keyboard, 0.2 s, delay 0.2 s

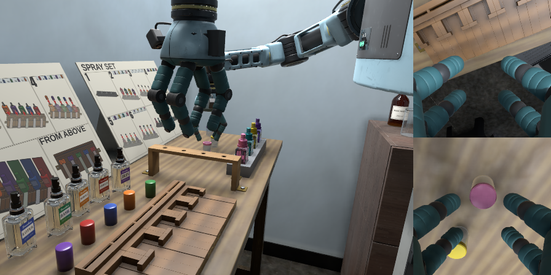R 11 246 918, 0 100 0, -99 0 -13, 37, tips 19 -27 131, 19 27 131, -19 27 131, -19 -27 131. L -18 95 423, 0 100 0, 67 0 74, 32, tips 19 24 131, 19 -24 131, -19 -24 131, -19 24 131. Base. Camera 301, 1 27 96, 100 -4 0

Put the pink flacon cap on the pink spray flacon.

R> f5 L> x1
